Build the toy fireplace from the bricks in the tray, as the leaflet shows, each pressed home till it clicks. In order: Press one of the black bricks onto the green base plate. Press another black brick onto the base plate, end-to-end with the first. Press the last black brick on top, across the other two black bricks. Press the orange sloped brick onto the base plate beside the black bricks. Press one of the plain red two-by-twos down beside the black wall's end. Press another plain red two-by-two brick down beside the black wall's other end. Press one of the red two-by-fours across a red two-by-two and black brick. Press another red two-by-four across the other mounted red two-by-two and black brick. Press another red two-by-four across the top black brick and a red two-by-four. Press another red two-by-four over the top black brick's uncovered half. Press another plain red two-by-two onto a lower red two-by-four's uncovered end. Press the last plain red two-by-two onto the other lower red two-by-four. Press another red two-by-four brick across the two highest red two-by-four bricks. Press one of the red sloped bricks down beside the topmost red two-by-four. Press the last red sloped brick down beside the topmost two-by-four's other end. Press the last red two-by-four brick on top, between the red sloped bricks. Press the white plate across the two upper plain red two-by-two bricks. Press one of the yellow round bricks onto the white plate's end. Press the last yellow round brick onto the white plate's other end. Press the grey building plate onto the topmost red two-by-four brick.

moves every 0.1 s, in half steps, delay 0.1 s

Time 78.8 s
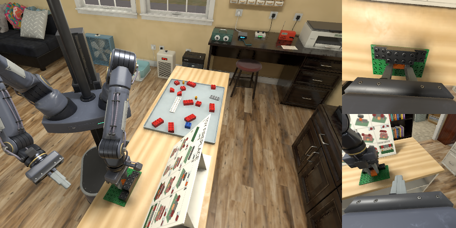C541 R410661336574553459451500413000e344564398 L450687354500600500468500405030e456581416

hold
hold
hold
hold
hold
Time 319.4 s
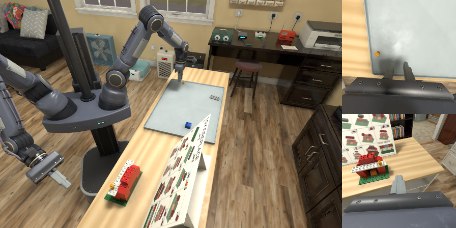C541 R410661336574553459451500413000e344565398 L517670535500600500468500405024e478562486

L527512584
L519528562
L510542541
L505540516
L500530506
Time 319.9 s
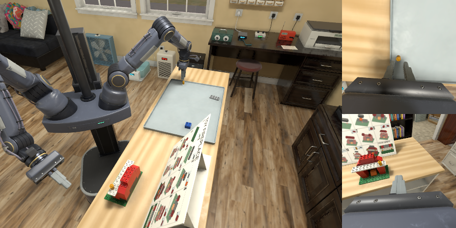C541 R410661336574553459452500413000e344565398 L523678552500600499468499405024e491575495

L498516501
hold
hold
hold
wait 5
L499502498500500500497
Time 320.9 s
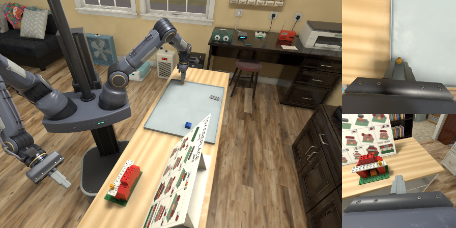C541 R410661336574553459451500413000e344565398 L523681552500600500468500405024e493577496

L501506496
L503508497500500500507
L502510499
L499514502
L497516503
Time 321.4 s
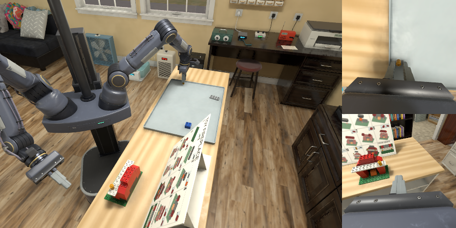C541 R410661336574553459451500413000e344565398 L524684551500600500468500405021e494578496

L498514501
L498510499
L498508499
hold
L498502501
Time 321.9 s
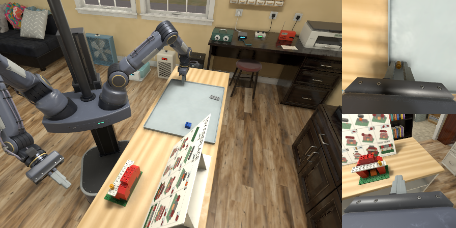C541 R410661336574553459451500413000e344565398 L524687551500600500469500405021e495580497

hold
hold
hold
L498498501500500500478
hold
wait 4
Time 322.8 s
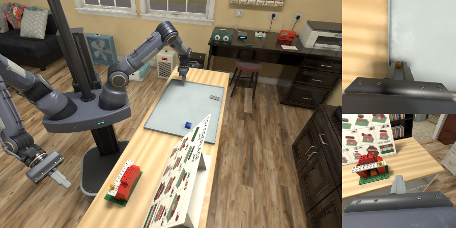C541 R410661336574553459451500413000e344565398 L524687551500600500469500405015e495581497

hold
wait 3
L499476502
L498450499
L495428488
L487422473
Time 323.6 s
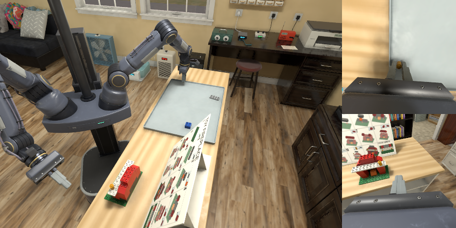C541 R410661336574553459451500413000e344565398 L524682551500600500468500405014e493578496

L479442447
L467470423
L462488413
L459492410
L461492409
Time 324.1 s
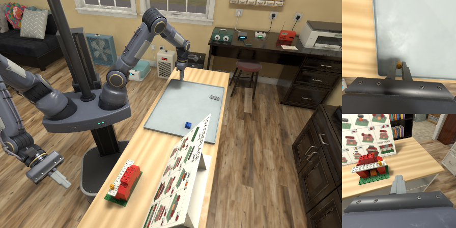C541 R410661336574553459451500413000e344565398 L518670535500600500468501405014e479563487

L464490412
L464488414
L464488412
L462486411
L461486410
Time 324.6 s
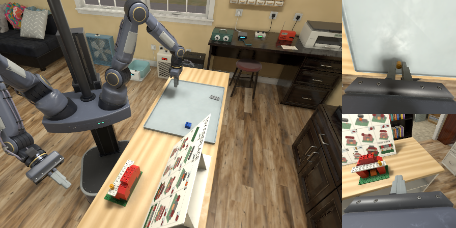C541 R410661336574553459451500413000e344565398 L508668510500600500468501405014e460552487

L462488407
L464490405
L463490409
L462490411
L462490413
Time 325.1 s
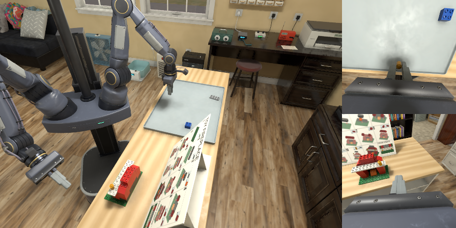C541 R410661336574553459451500413000e344565398 L499665485500600501468501405014e446549494

L461492415
L459492414
L459492414
L462492413
L463490409
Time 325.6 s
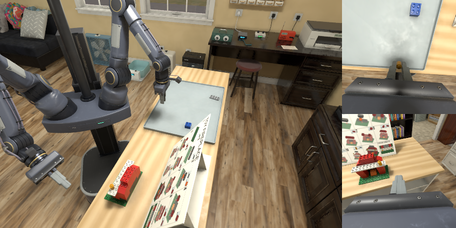C541 R410661336574553459451500413000e344565398 L488663461500600501468501405014e445549496

L466490408
L466490408
L466490408
L464488407
L463488409
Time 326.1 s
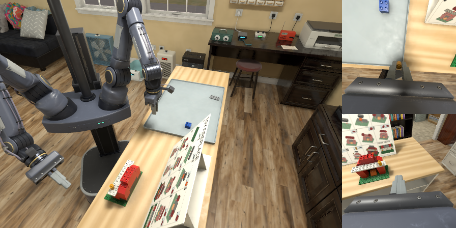C541 R410661336574553459451500413000e344565398 L479660435500600501468501405014e455551490

L462490411498502499500
L462492411
L463492409
L466492412
L466492412
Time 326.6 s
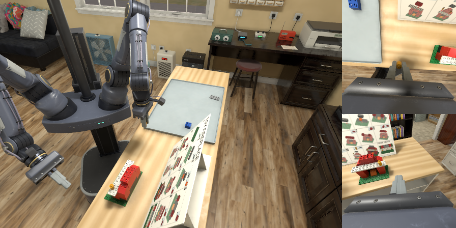C541 R410661336574553459451500413000e344565398 L470658410501600500468500405014e465554474

L465494410
L464494407
L463494409
L463496409
L465502416
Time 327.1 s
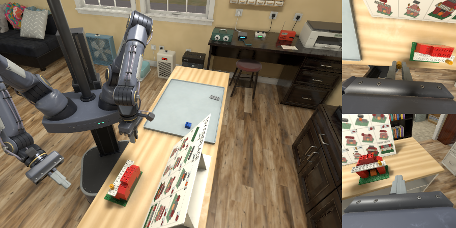C541 R410661336574553459451500413000e344564398 L460656385500600500468500405014e468560453

L467512423
L478534449e503536442
L490554478e508532461
L499550498
L498534501
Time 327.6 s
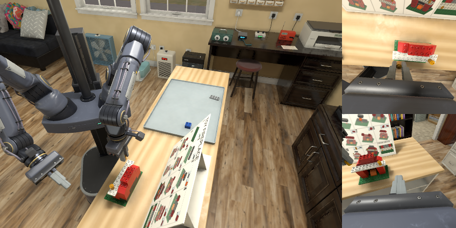C541 R410661336574553459451500413000e344565398 L454664368501600500468500405014e468569436

L499514502
L499504502
hold
L499498502
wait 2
L502500501
L504504499
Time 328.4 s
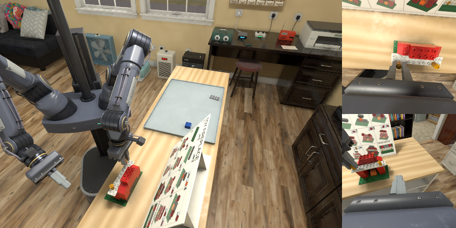C541 R410661336574553459451500413000e344565398 L454668368500600500468500405014e468570435

L504506499
L502506501
hold
hold
hold
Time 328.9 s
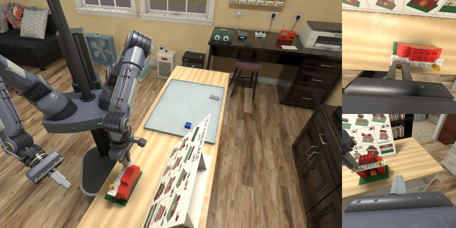C541 R410661336574553459451500413000e344565398 L454670368500600500468500405014e468571434

L497498503
hold
hold
L498500501
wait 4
L499500502
L499502502
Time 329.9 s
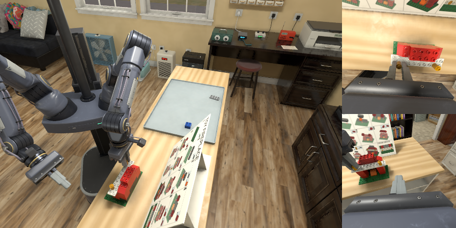C541 R410661336574553459451500413000e344565398 L454670368500600500468500405014e468571434

L499504502
L499504502
hold
hold
L499502502
hold
L499500502
L501500502
hold
hold
L501504502
L501506502
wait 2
L501504502
L501500502
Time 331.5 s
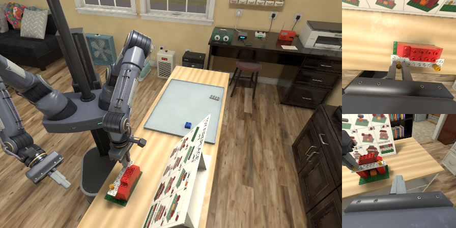C541 R410661336574553459451500413000e344565398 L454670368500600500468500405014e468571434

L501500502500500500500
hold
hold
L501502502
L501504502
L501506502
hold
hold
L501504502
L501502502
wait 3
L499502504
hold
hold
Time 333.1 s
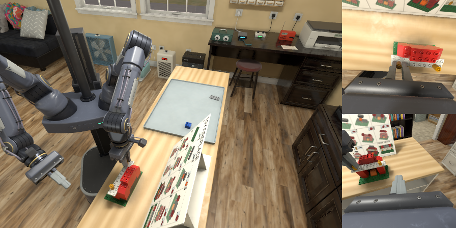C541 R410661336574553459451500413000e344565398 L454670368500600500468500405014e469571434

hold
L499504504
hold
hold
L499502504
hold
hold
L499500504
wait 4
L498502501
hold
hold
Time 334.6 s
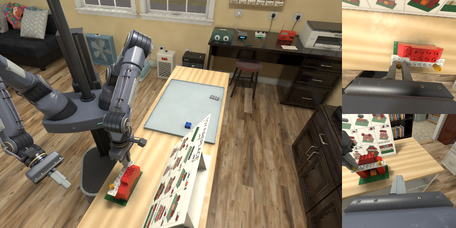C541 R410661336574553459451500413000e344565398 L454670368500600500468500405014e469571434

hold
L499504502
L499506502
L499508502
L499508502
L498510501
L498512501
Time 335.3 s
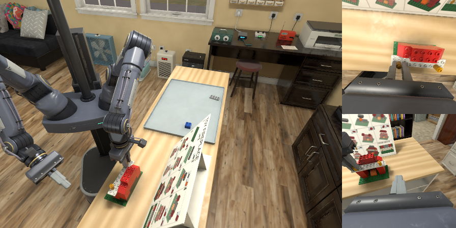C541 R410661336574553459451500413000e344565398 L454671368500600500468500405014e469571434

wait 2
L499508502
L499504502
L499502502
L499498502
L499496502
L499494502
hold
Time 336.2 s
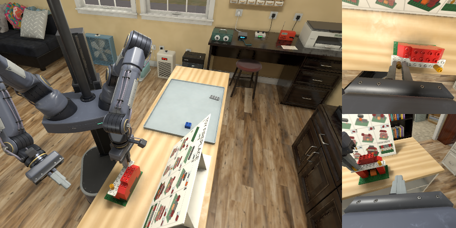C541 R410661336574553459451500413000e344565398 L454671368500600500468500405014e468571434

hold
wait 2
L498500501
hold
hold
L499498502
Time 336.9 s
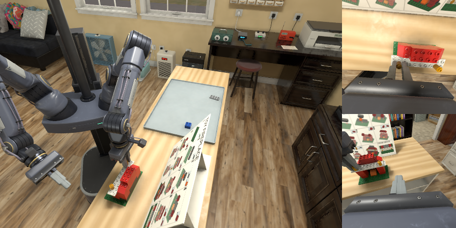C541 R410661336574553459451500413000e344565398 L454671368500600500468500405014e468571434

hold
L499498502500500500515
L499498502500500500512
hold
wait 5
L499476502
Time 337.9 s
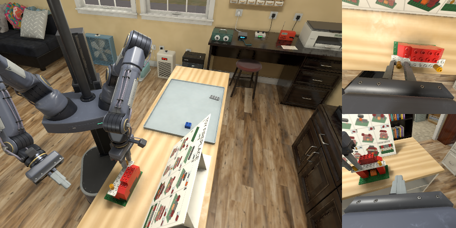C541 R410661336574553459451500413000e344565398 L454671368500600500468500405026e468571434

L501454504
L516444524
L529452540
L524470530500502500500
L509490511
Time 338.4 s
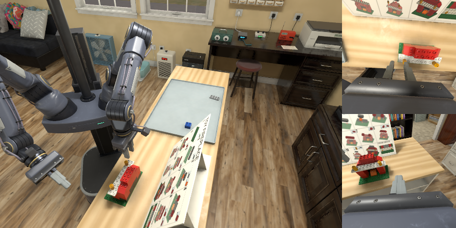C541 R410661336574553459452500413000e344565398 L459660373500600499468500405026e469566442

hold
hold
L524498537500500500517
L549496572
L560496583500502500500
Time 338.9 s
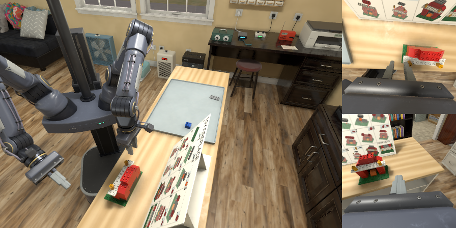C541 R410661336574553459451500413000e344565398 L463660379500600500467500406026e470564446

L559500581500504500500
L561502581
L560500583500502500500
L561498586
L558498583500502500500
